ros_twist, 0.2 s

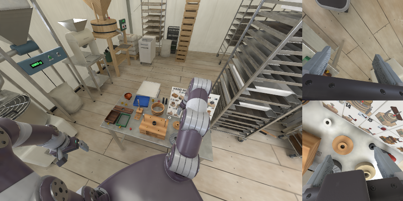R 398 -503 165, 0 0 -100, 0 -100 0, 94. L 330 280 283, 0 0 -100, 0 100 0, 94. Base. Camera 16 -32 881, 63 -26 -73, -39 -92 0

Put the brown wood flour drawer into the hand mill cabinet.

right_twist: {linear: {x: 0.000, y: 0.000, z: 0.000}, angular: {x: 0.00, y: 0.00, z: 0.00}}
right_gripper: {position: 0.094}
left_twist: {linear: {x: 0.000, y: 0.000, z: 0.000}, angular: {x: 0.00, y: 0.00, z: 0.00}}
left_gripper: {position: 0.094}
cmd_vel: {linear: {x: 0.001, y: -0.009}, angular: {z: -0.52}}
